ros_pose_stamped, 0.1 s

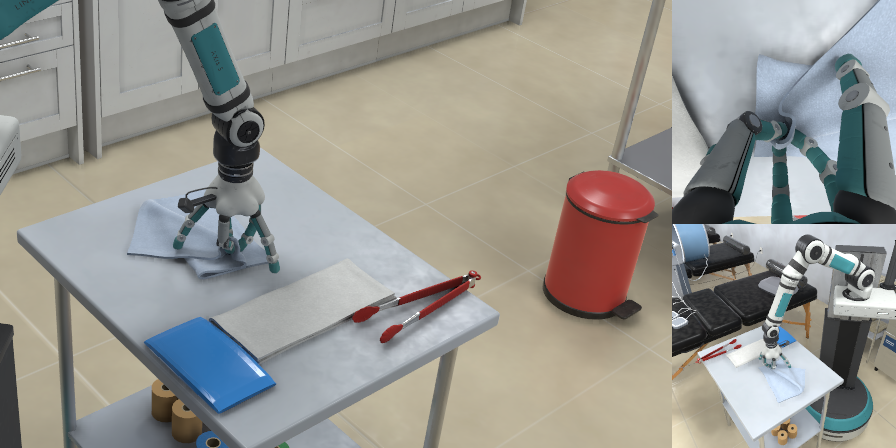R 343 -415 28, 0 0 -100, 98 -22 0, 5, tips 0 -8 141, 89 -29 145, 7 9 143, -11 5 143, -89 -29 145. Camera -1278 -594 1179, 83 0 -55, 6 -99 9
pose: {position: {x: 0.3432, y: -0.4149, z: 0.0285}, orientation: {x: -0.779, y: -0.626, z: 0.002, w: 0.001}}
gripper: {position: 0.0047}
thumb: {thumb_x: 0.0000, thumb_y: -0.0076, thumb_z: 0.1408}
index: {index_x: 0.0894, index_y: -0.0287, index_z: 0.1454}
middle: {middle_x: 0.0067, middle_y: 0.0090, middle_z: 0.1431}
ring: {ring_x: -0.0111, ring_y: 0.0050, ring_z: 0.1428}
little: {little_x: -0.0893, little_y: -0.0291, little_z: 0.1448}

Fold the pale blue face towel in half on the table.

pose: {position: {x: 0.3438, y: -0.4148, z: 0.0284}, orientation: {x: -0.779, y: -0.627, z: 0.002, w: 0.001}}
gripper: {position: 0.0000}
thumb: {thumb_x: 0.0000, thumb_y: -0.0096, thumb_z: 0.1393}
index: {index_x: 0.1004, index_y: -0.0327, index_z: 0.1389}
middle: {middle_x: 0.0057, middle_y: 0.0075, middle_z: 0.1401}
ring: {ring_x: -0.0056, ring_y: 0.0075, ring_z: 0.1398}
little: {little_x: -0.0988, little_y: -0.0321, little_z: 0.1393}
